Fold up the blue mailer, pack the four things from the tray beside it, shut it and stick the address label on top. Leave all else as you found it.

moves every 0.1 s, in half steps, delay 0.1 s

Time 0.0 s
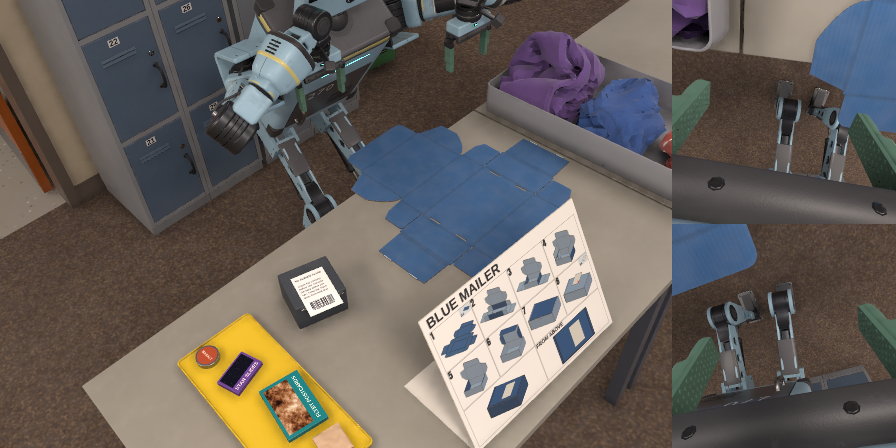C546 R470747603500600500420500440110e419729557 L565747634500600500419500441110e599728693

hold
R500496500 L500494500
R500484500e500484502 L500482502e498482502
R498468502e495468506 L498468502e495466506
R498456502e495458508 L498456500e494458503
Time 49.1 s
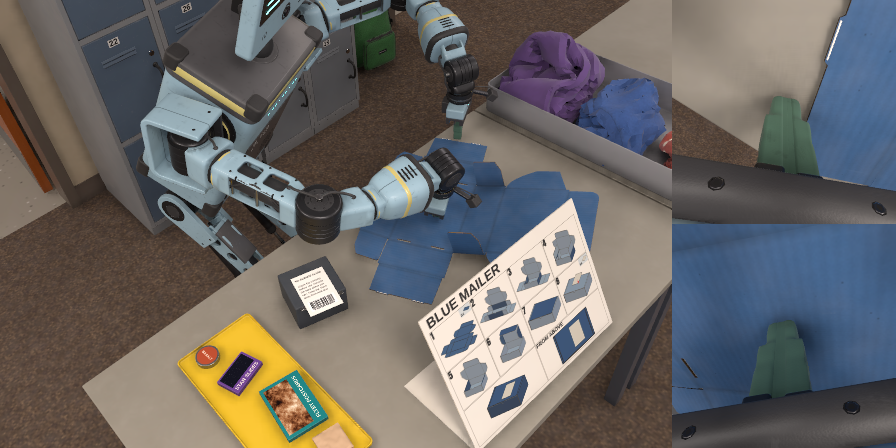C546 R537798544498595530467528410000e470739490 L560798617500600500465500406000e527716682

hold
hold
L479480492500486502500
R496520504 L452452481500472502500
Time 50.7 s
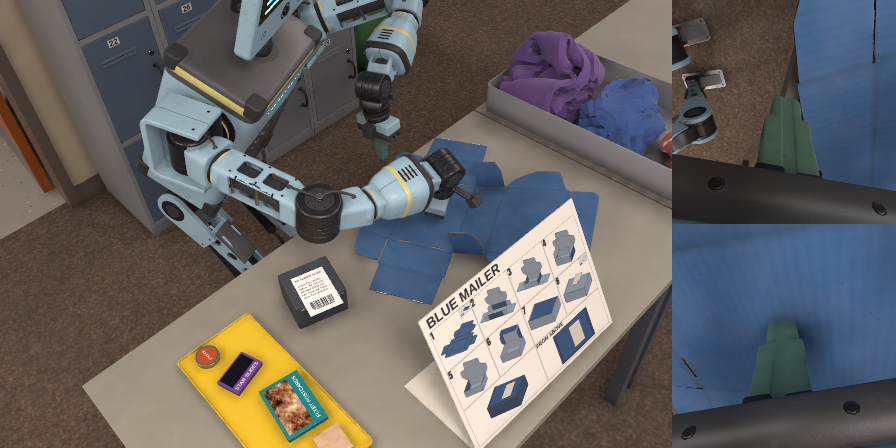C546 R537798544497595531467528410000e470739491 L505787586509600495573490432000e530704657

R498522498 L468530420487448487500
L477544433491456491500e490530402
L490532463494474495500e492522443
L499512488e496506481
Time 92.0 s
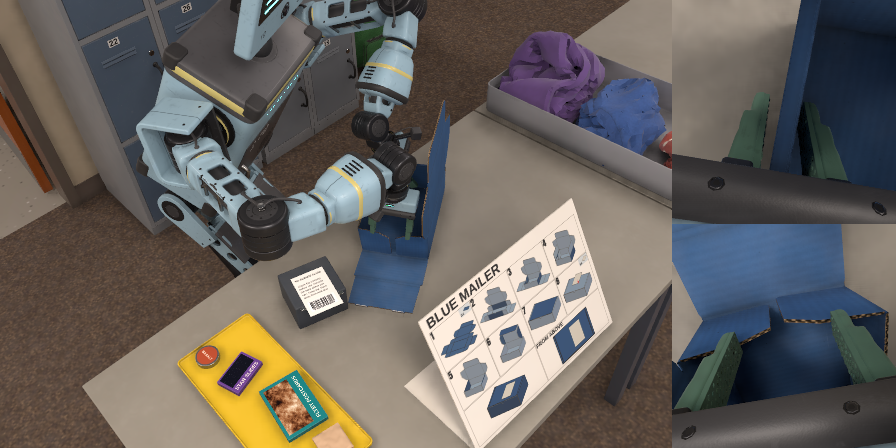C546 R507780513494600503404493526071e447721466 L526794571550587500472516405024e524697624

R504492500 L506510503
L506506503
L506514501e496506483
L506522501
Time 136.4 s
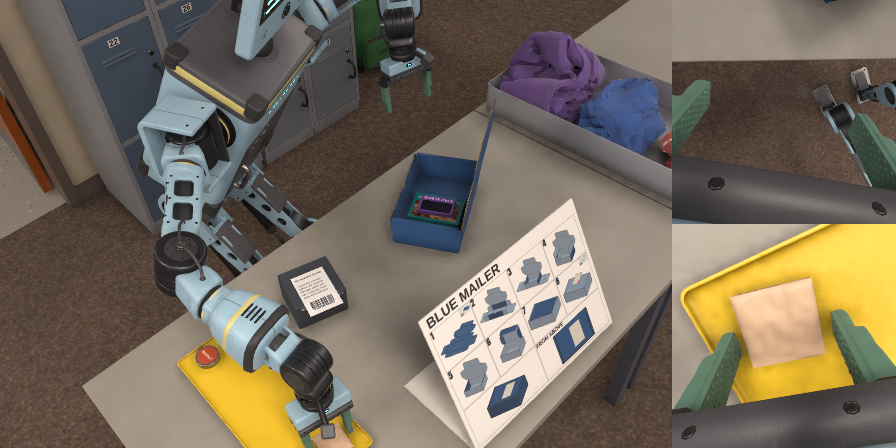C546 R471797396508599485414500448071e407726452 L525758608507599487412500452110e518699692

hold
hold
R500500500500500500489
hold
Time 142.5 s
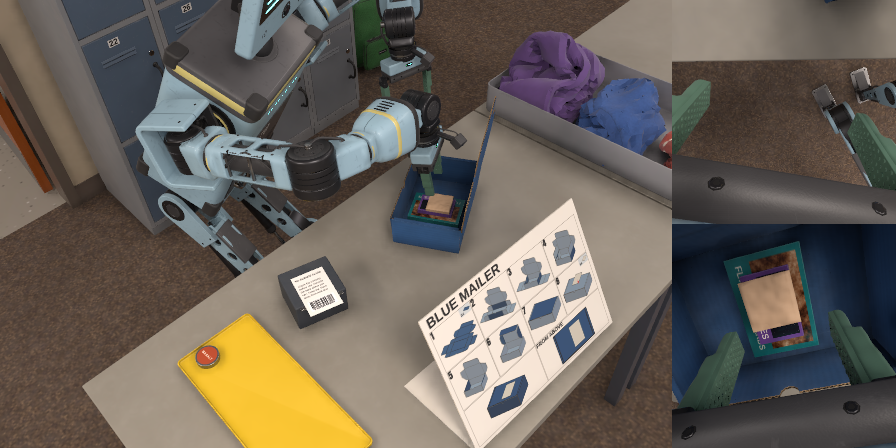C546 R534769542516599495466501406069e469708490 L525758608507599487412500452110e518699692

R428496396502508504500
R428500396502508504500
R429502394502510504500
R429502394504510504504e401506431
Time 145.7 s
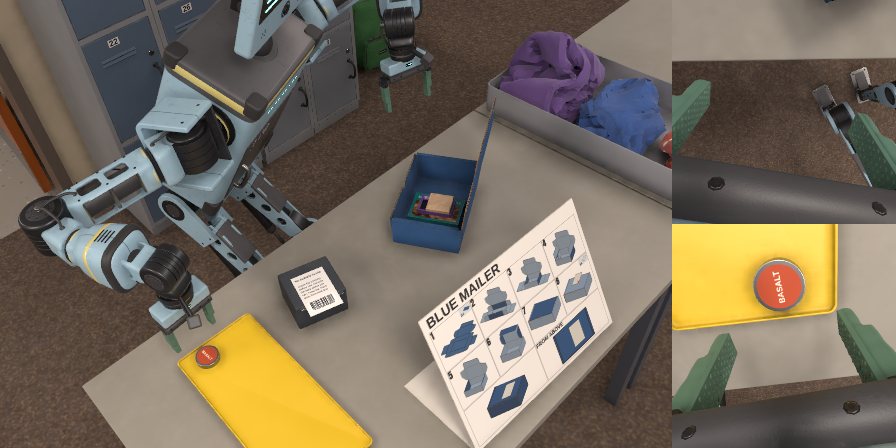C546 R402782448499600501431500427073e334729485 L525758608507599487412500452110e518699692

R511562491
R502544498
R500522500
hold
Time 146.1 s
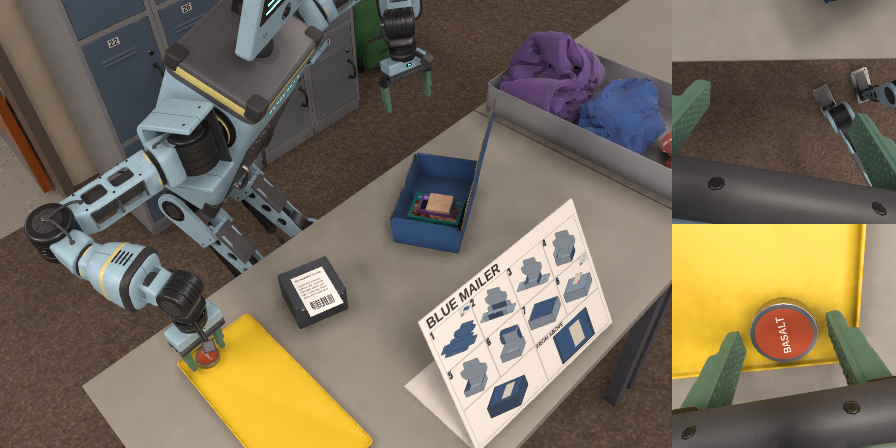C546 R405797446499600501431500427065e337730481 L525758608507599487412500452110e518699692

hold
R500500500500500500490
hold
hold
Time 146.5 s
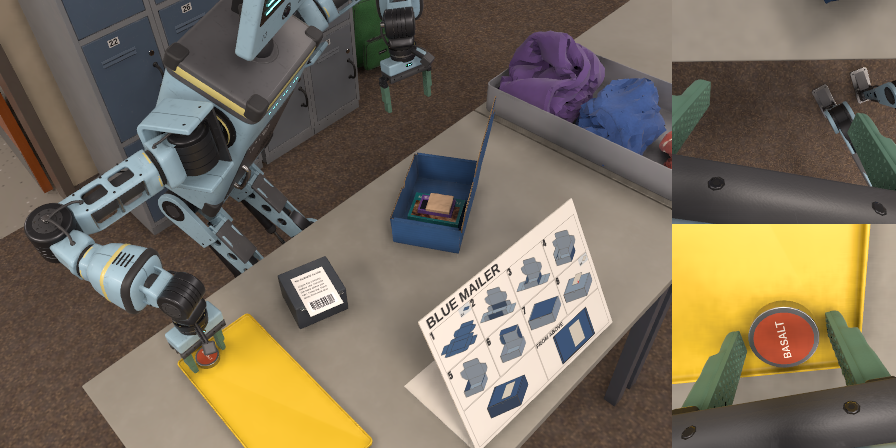C546 R405797446499600501431500427057e337730481 L525758608507599487412500452110e518699692

hold
R500500500500500500489
hold
hold
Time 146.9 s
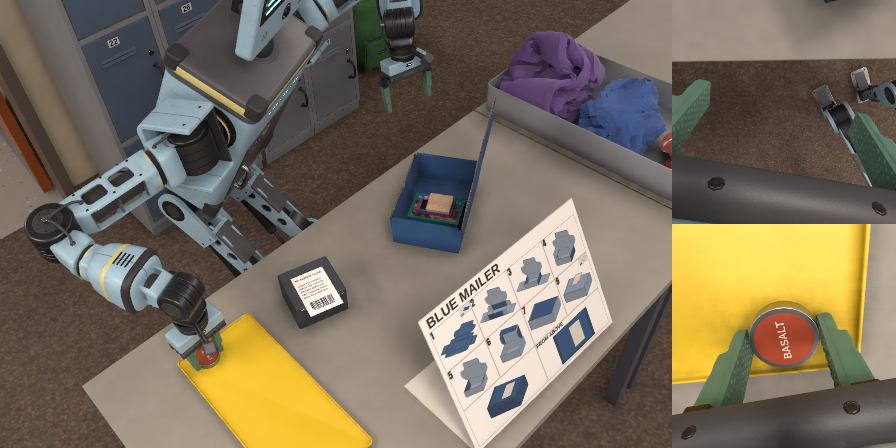C546 R405797446499600501431500427050e337730481 L525758608507599487412500452110e518699692

hold
hold
R500500500500500500490
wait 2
R500446500e495500506 Le500498500
R506394503e496498504 Le500498500
R527390513500498500500e512494485 Le500500502
R554408524500496500500e532494465
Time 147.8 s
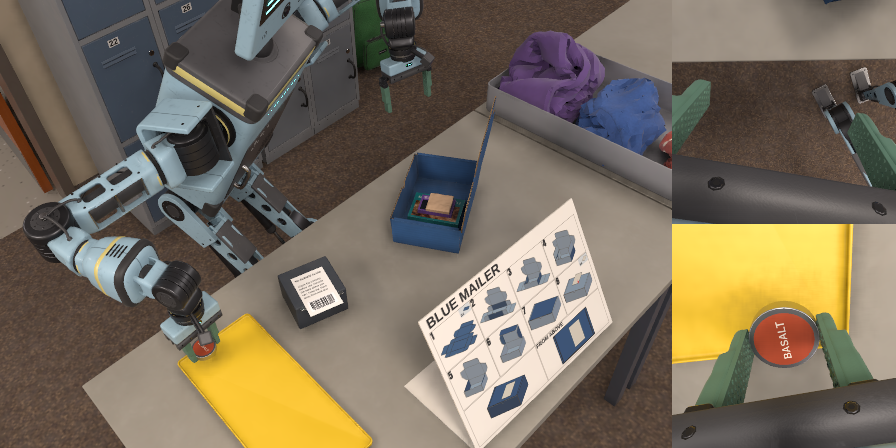C546 R405786446500600500431500427050e336730482 L525758608507599487412500452110e518699692

R583440537500494502500e554492443
R606470547500490502500e573488431
R613488550502490500500
R613490550502492500500
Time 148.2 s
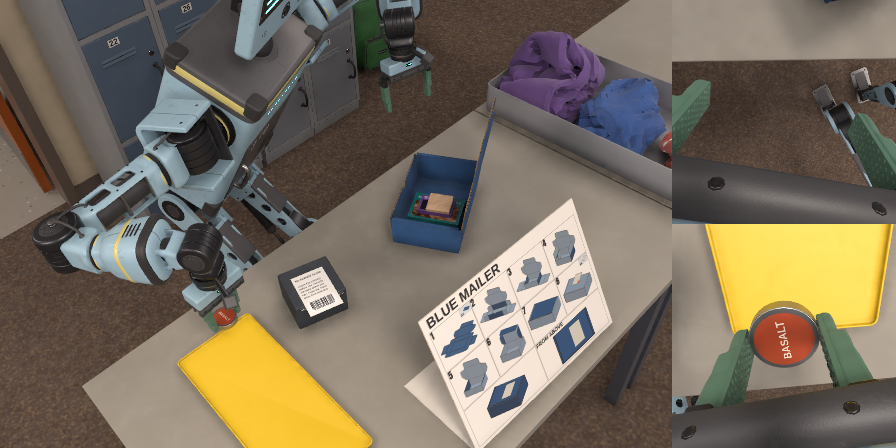C546 R422772454499600500435499424050e347728471 L525758608507599487412500452110e518699692

R611490550500492498500
R611490550500490498500
R611492550500490500500
R611492550500492500500
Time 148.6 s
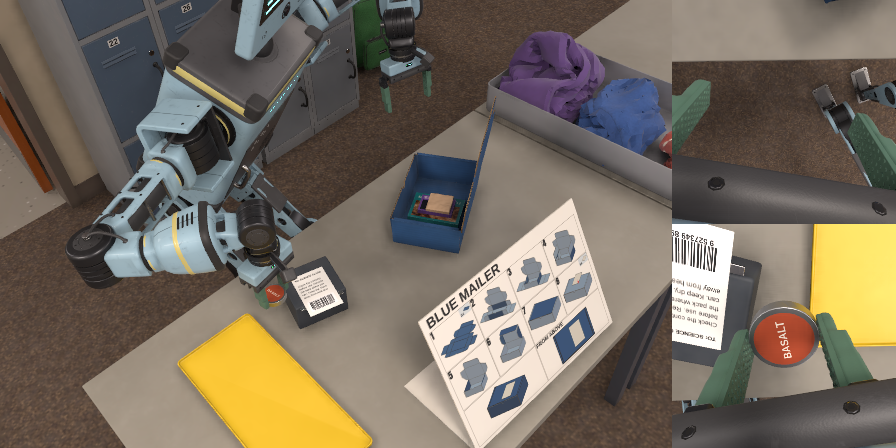C546 R447770465499600500440500420050e370724457 L525758608507599488412500452110e518699692

R611490550500492498500e625480475
R611490550500490498500
R613490550500490498500
R611492552500492498500
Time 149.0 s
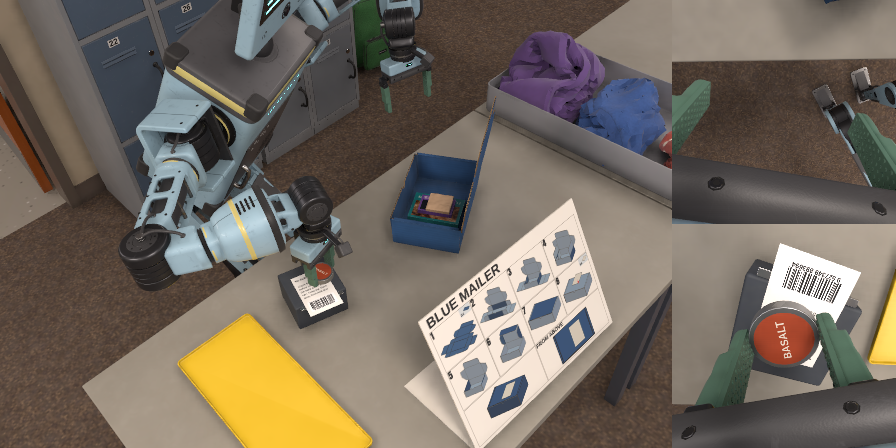C546 R472768476499600500446500416050e399720452 L525758608507599488412500452110e518699692

R609494556500492498500
R602496563500490500500
R593498576500490500500e611488538
R583504587500492498500e604490545
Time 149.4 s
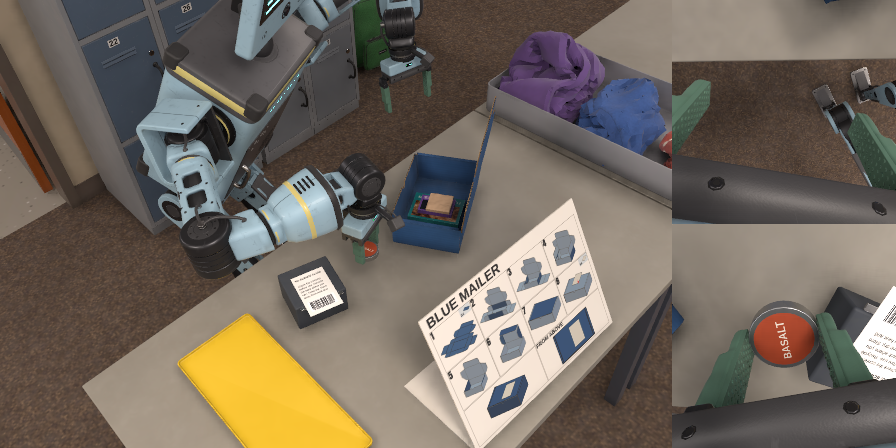C546 R496766490499600501452500412050e426718456 L525758608507599488412500452110e518699692

R575506594500492498500e595494550
R568508600500490498500
R570508602500490498500
R568510600500492500500
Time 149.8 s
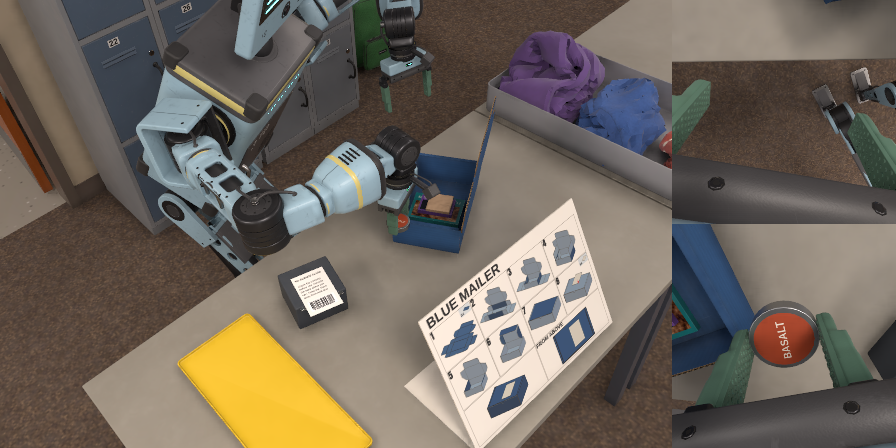C546 R513767511499600500458500409050e449716468 L525758608507599487412500452110e518699692

R568508600500492500500
R570508602500490498500
R570508602500490498500
R565508595500492498500
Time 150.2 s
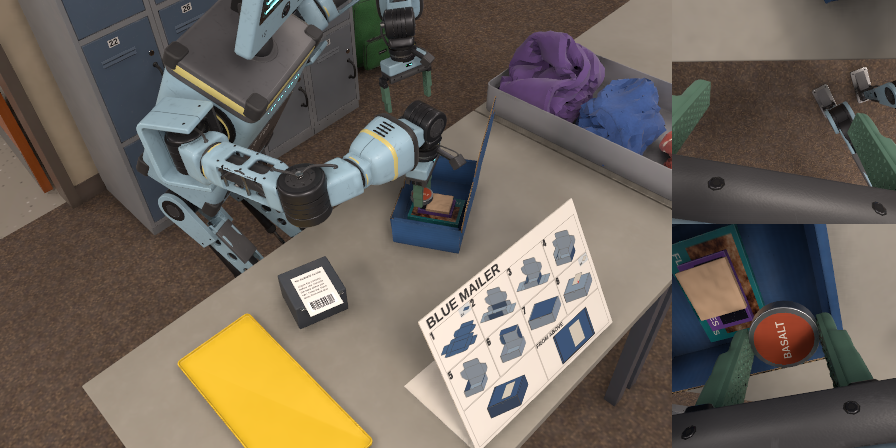C546 R528770534499600500464500407050e467718486 L525758608507599488412500452110e518699692

R538504556
R512500517
hold
hold
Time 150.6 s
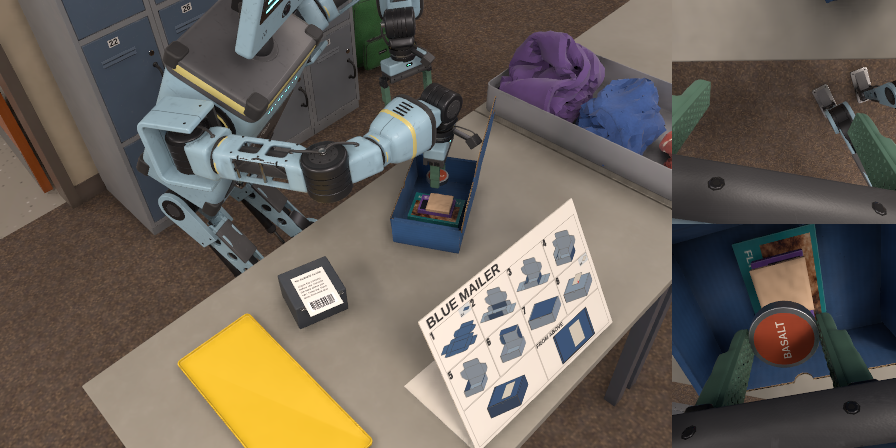C546 R537771547500600500468500405050e475718499 L525758608507599487412500452110e518699692

hold
hold
R500532500
R500562500e500526498
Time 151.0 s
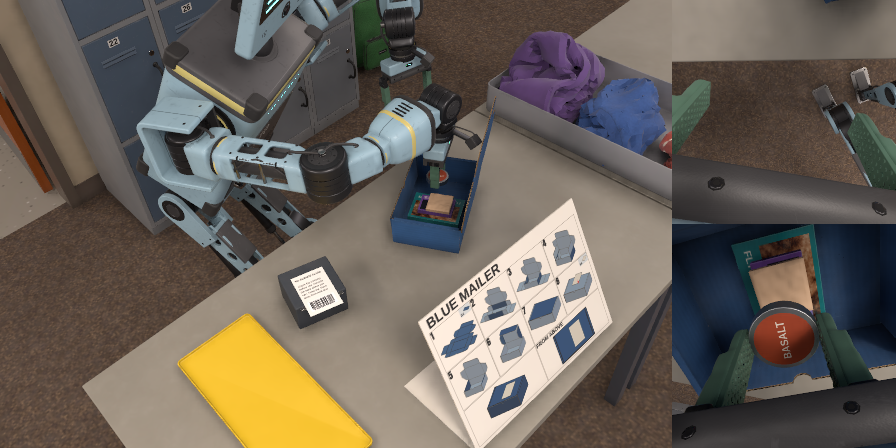C546 R537771547500600500468500405050e475718499 L525758608507599487412500452110e518699692

R500572500e502530500
R500562500
R500546500
R500532500
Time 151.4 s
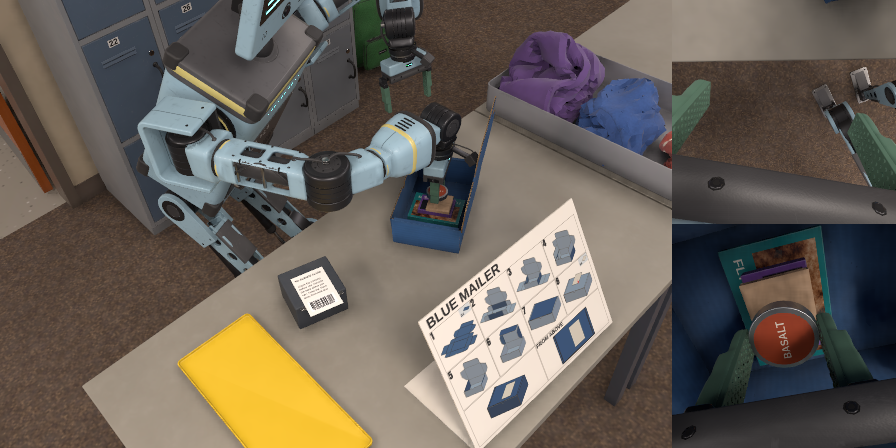C546 R537785547500600500468500405050e476725499 L525758608507599487412500452110e518699692

R500516500
R500506500500500500514
R500500500500500500503
R500500500500500500510
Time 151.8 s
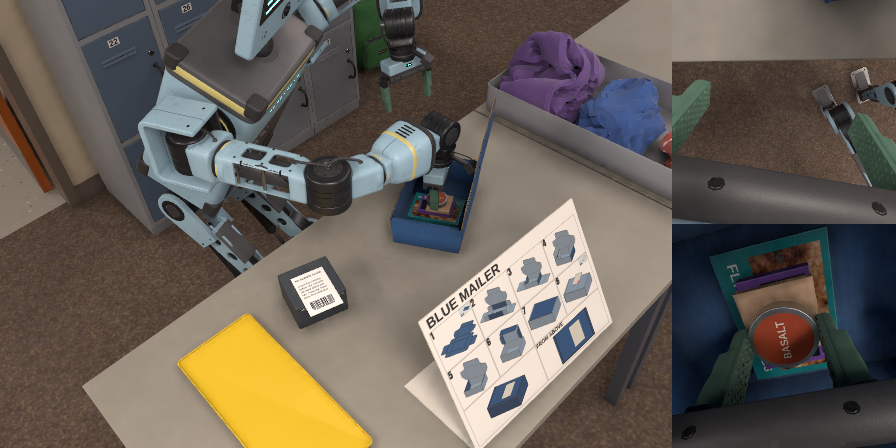C546 R537789547500600500468500405052e476727499 L525758608507599487412500452110e518699692

hold
hold
hold
R500494500 L502498498502494502490
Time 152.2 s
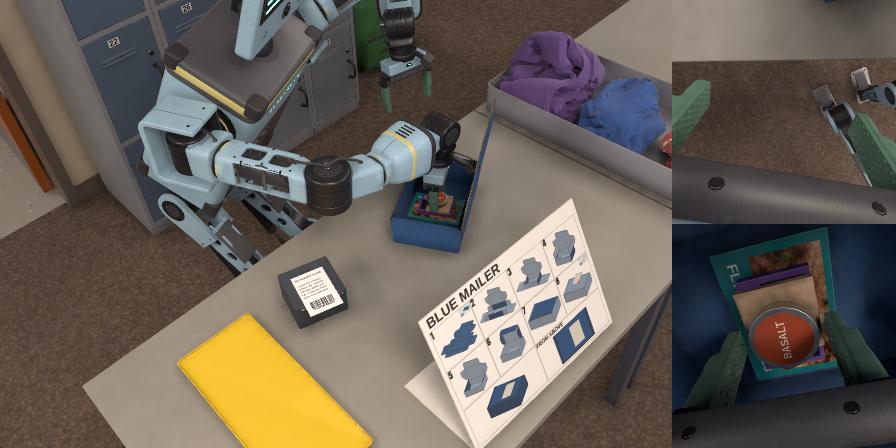C546 R537789547500600500468500405062e476727499 L525758608507599487412500452110e518699692

R500458498 L519490492502474504500
R500422498 L536482486502452504489
R497406492500506500503 L542478482504440504500
R492408483500516502496 L544476480503438506489e508474463
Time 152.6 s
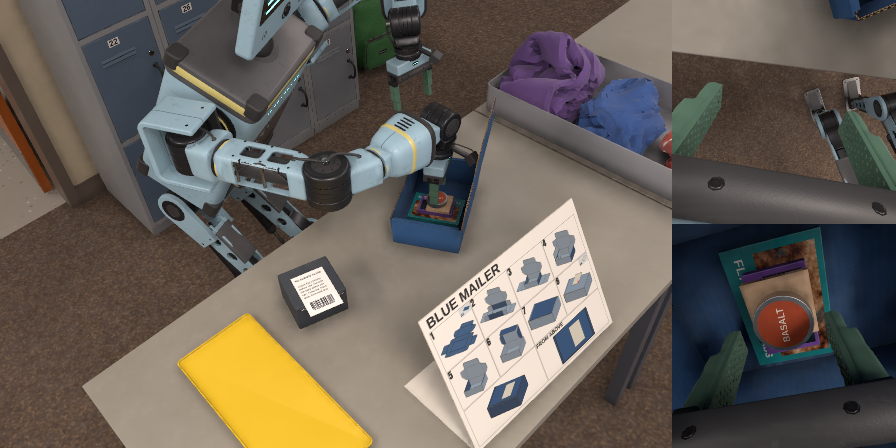C546 R537780547500600500468500405062e475723499 L529756606507599490423499436089e519698689

R483416468500528502500 L542476480501440506500
R478424456500540500494 L542476480504440504490
R475436447500548500500 L542478480504440504500
R474446443500550502497 L542478480503438506492e506480462
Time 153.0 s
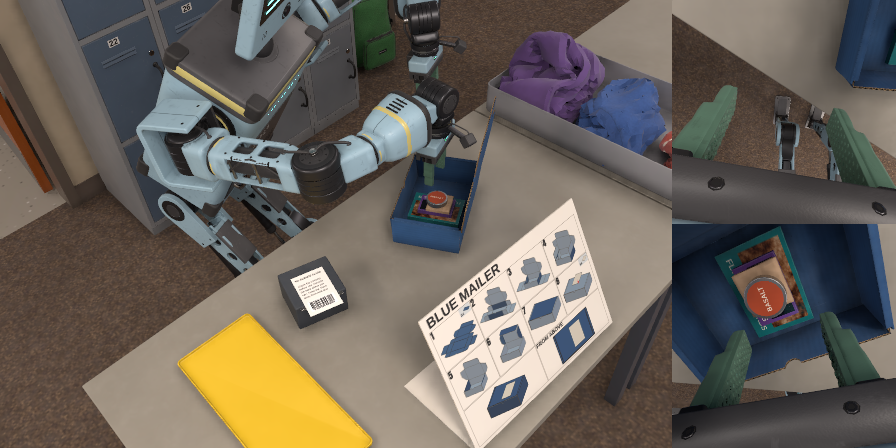C546 R534761540500600500449500414055e472713493 L538751602505600495461498408068e521693680

R476454443500550502500 L542478480501440506500e504480460
R480456446502550502500 L542478478501440506494e504484460
R490460445504550502500 L543482476501440510500e507490456
R502464446506550505500 L543482472499440510500
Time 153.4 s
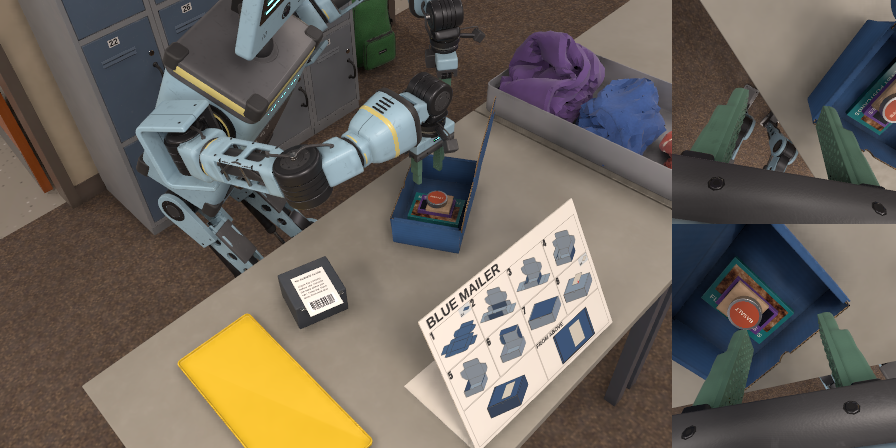C546 R529750528499600501420500440052e465707485 L548746597501600498507498400054e523689671

R514472447510550505500 L545484471497440512500
R523480450512550505500 L545486469497442512500
R533484449513548507500 L546488465495442514500
R541488450515548508504 L546488463492442515500
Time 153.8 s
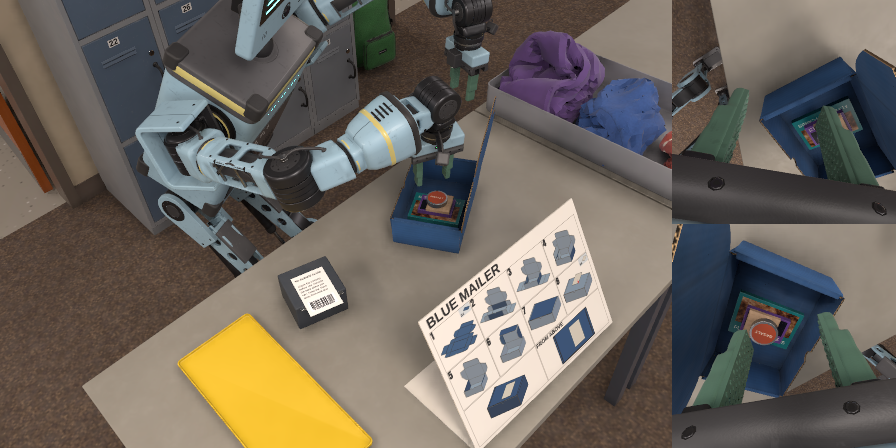C546 R531743516498600508403500475052e462706482 L557742591493600495551500414054e525689661

R545490452517548506500 L548488463492442515500
R545490454516546506500 L548490463493444513500e506508446
R536490462514538505500 L540492468493454511500
R529492469510528503500 L531492475495464510500
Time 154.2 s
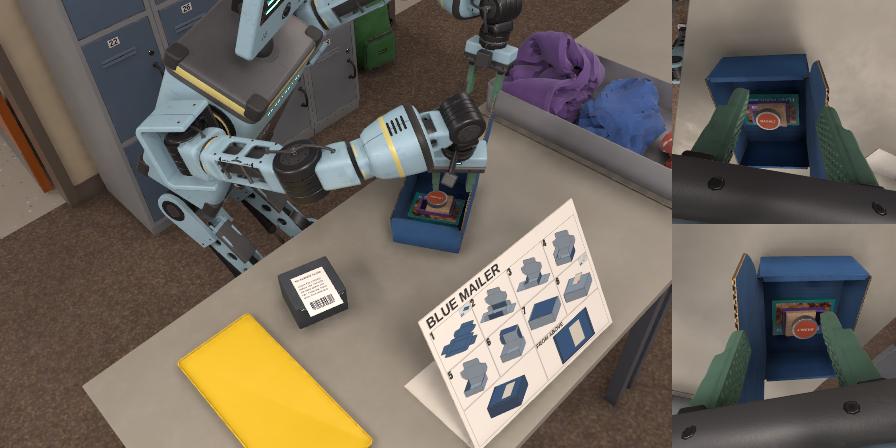C546 R540741506497598521400496508056e467706488 L567739583485598486580504440054e527692650

R527494473508526503500 L526494479495468508500
R522494480506522503503 L522494482495474506500
R511498489
R502500496500502500496 L502500498
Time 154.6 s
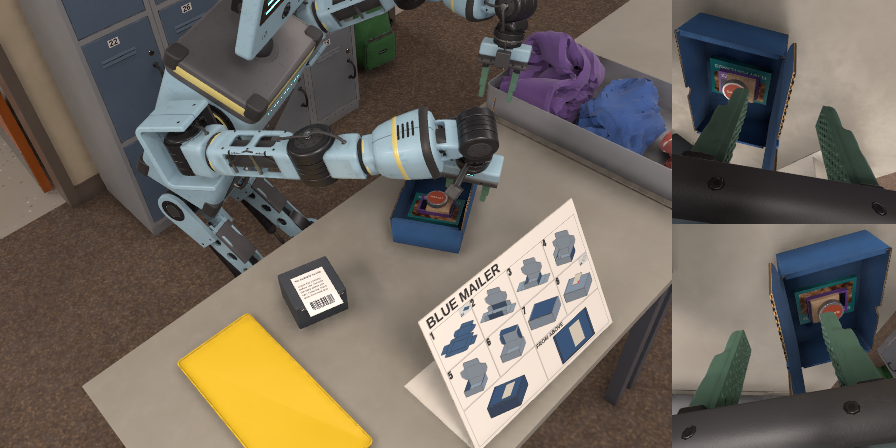C546 R546739499500596529406490531059e473705499 L574738578483596477594509467054e527694642

L500498500500500500500
hold
hold
hold
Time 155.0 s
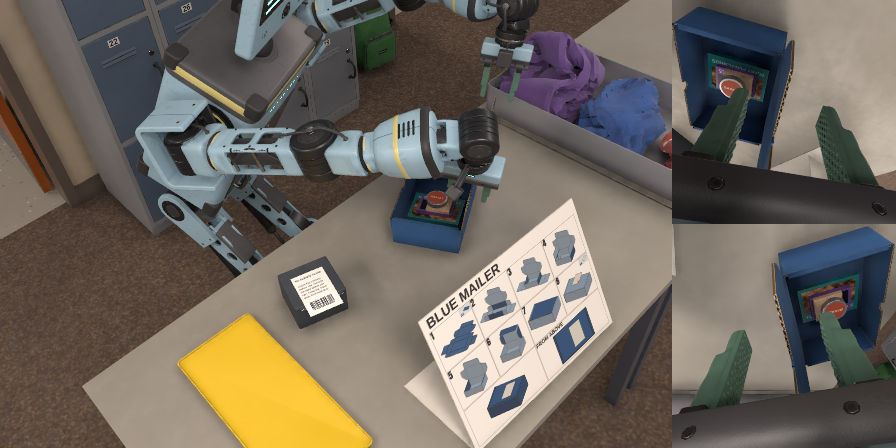C546 R547739499500596530406490532055e474705500 L574737577483596477594509468054e527695642

hold
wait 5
R502526504500500500494 L496526496500500500495
R503552506500500500481 L491552491500500500481
R503564506 L489564489
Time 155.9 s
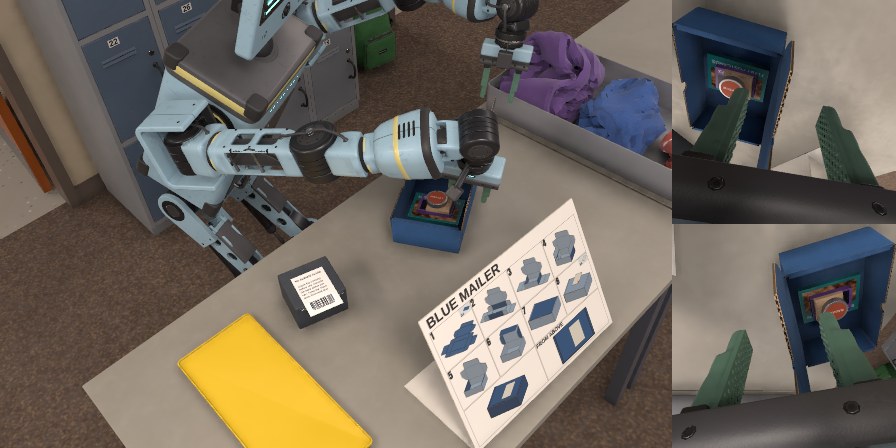C546 R547741499500596529406490532049e473706498 L574739577483596477594509468054e527695642

R501556508500500500482 L491558491500500500464
R499534506 L494534495
R500510502 L498510500
hold
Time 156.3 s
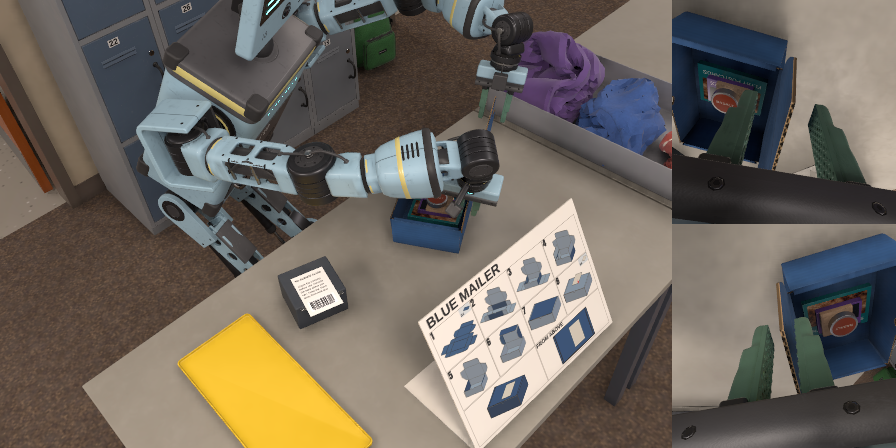C546 R547753500500596529406490532018e471713492 L572751575483596477594509468035e529699644

hold
hold
R500500500500500500482 L500500500500500500481
hold
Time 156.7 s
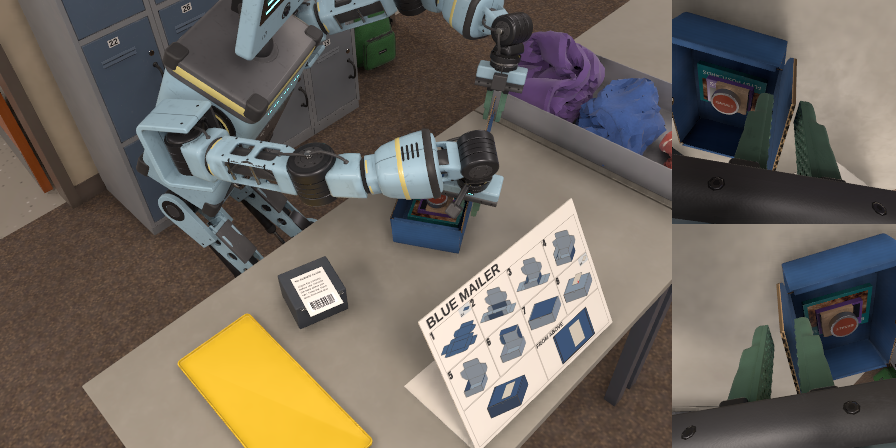C546 R547753500500596529406490532018e471713492 L572751575483596477594509468018e529699645

hold
hold
R500500500500504500500 L498500500500496500500
R492500503498524500500 L490498501502476498500
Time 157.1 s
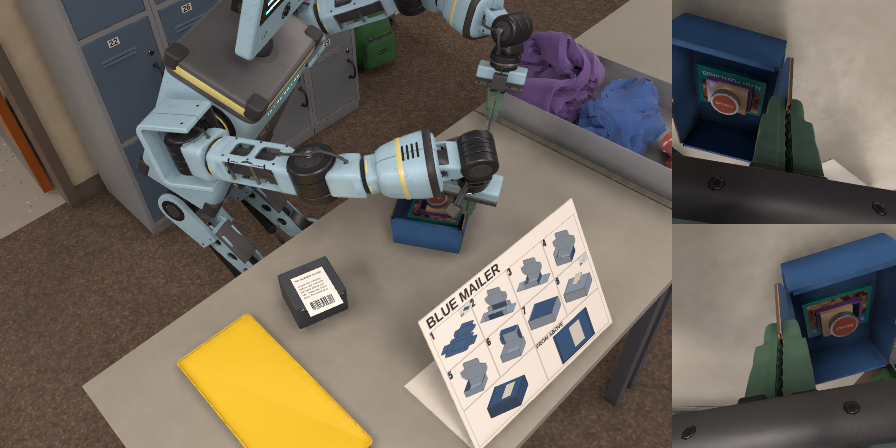C546 R547753501500596529406490532002e471713492 L572751575483596477594509468002e529699645

R483498508496544502500 L482498502502456496500e490466539
R479498512496554502500e454490443 L476498502504448496500e486460537
R480498516496556502500 L474498499504444498500
R482498518496556504500 L476498498504444498500e489478527
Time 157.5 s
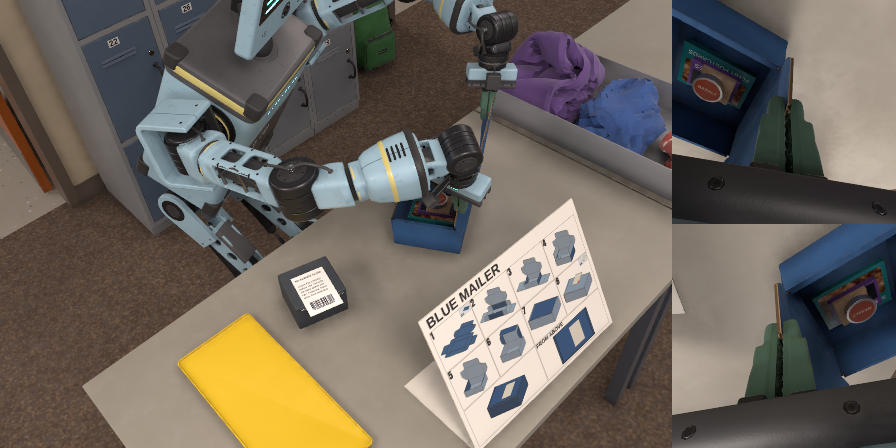C546 R544752502510596524421492561002e463712482 L568751576493597475600507501002e527694651

R482500520496556504500 L476498496504444496500e490482519
R484500522496556502500 L475500493502444496500e493486513
R484500522496554500500 L475500491503446494500e495490510
R486502523496556500500 L475500489503446494500e498494502
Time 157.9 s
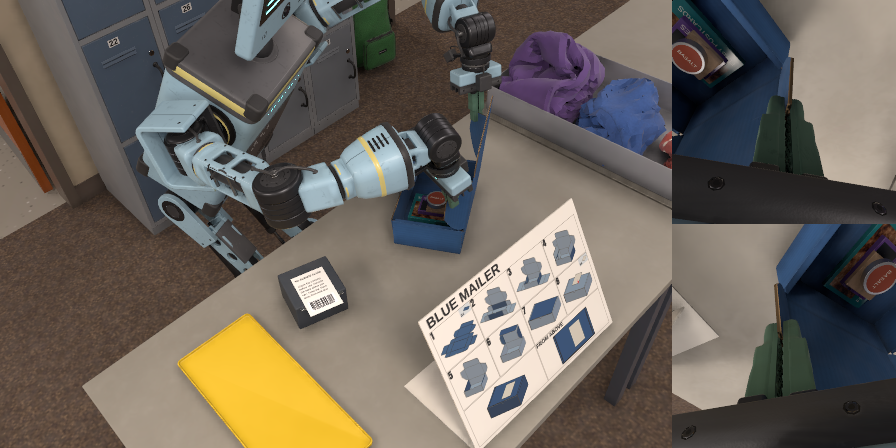C546 R540752506519597515454496589002e456709475 L563750575506597477590505543002e525689656

R487502525496556500500 L475500487501444494500e498496496
R487504525496556498500 L475502485499444492500e495490489
R489504525498554496500 L477504486497446490500e497492486
R489506527499554492500 L478504484497446490500e498494480
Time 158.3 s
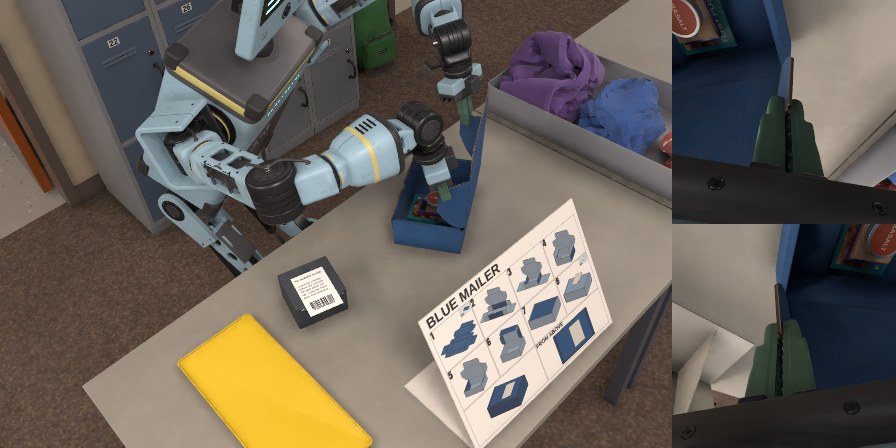C546 R537752512527596502495500600002e454705474 L557751572520596482564501576002e524687656

R491508527499554490500 L478506484495446489500e500498476
R491508527499554488500 L478506484493448487500e497494474
R489510525500550484500 L477510486491452485500e493488469
R480518518497528476500 L474516495488472477500e499498494
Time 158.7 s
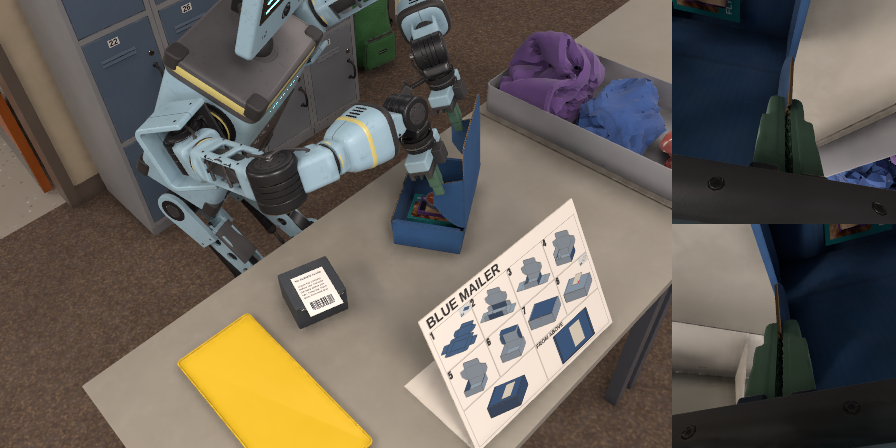C546 R535754518535593487535500594002e455701476 L552752569535593489529500596002e524686651

R471524511491506471500 L471522507487494469500e505508515
R469528509489498469500 L469528513489504467500e510520517
R469532507489498469500 L470530513489504467500e513526507
R473536505487496469500 L475534511489504467500e511522493
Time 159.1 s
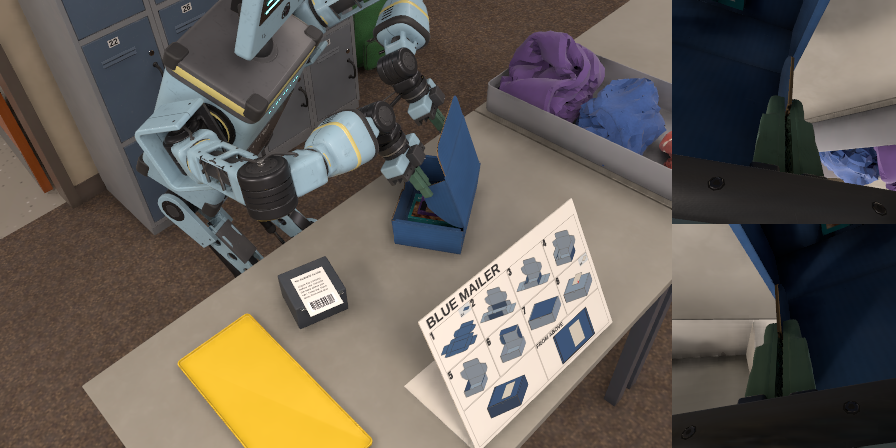C546 R529758520556580479540496592002e451702473 L546757570558580483524503597002e524687652

R475538505487496470500 L477536510491504469500e508518481
R477540504487498470500 L479540510491502469500e509524467
R481540504487498472500 L481538508491502471500e510530461
R490526501492498483500 L489526505494502483500
